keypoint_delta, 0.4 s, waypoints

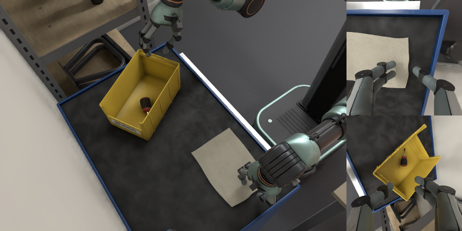R -104 686 607, -35 89 -29, -83 -44 -34, 43, tips 0 -31 145, 12 30 147, -12 30 147. L 151 840 237, -8 99 9, 55 12 -82, 35, tips 0 27 145, 12 -26 146, -12 -25 146. Camera 878, -7 87 49, 100 8 0

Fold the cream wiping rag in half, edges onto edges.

R500500500496498499503502502i500500500m500500500 L495522503497500498498500499t500500500i500500500m500500500
